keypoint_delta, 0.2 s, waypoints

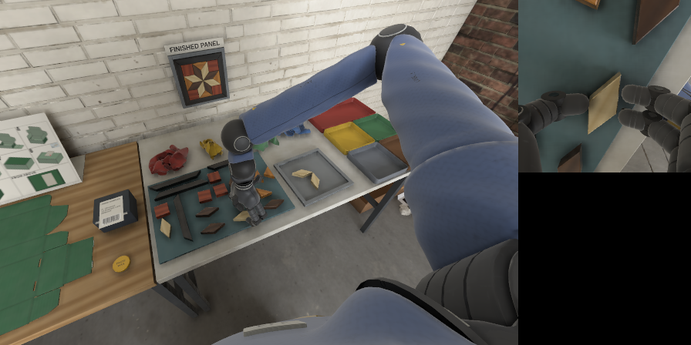R -49 714 430, 0 100 0, 72 0 -69, 34, tips 0 -29 159, 15 28 160, -15 27 160. Camera 1539, 0 74 67, 100 0 0

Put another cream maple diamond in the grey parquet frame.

R500500500506501494492501507t500504499i500496500m500496500
